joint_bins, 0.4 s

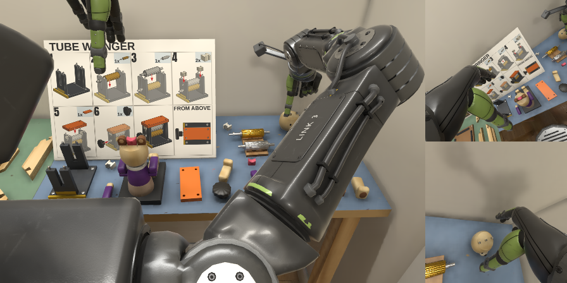R joints -54 139 27 67 102 -42 49, 631 -459 91, 0 0 -100, 87 -49 0, 96, tips 15 -12 123, 24 106 124, 6 106 125, -10 41 66, -21 39 60. L joints 137 7 -78 89 100 -103 85, 356 -63 361, 0 0 -100, -100 0 0, 96, tips 15 12 123, 21 -106 124, 4 -106 125, -13 -107 122, -28 -104 102. Torso joints 284. Camera -109 -205 546, 78 -3 -62, -4 -100 0

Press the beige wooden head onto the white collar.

124 128 127 128 126 132 132 248 128 135 129 128 125 129 128 126 128 128 128 128 128 128 128 128 128 128 128 128 128 128 255 128 128 128 128 128 128 128 128 128 128 128 128 128 128 128 128
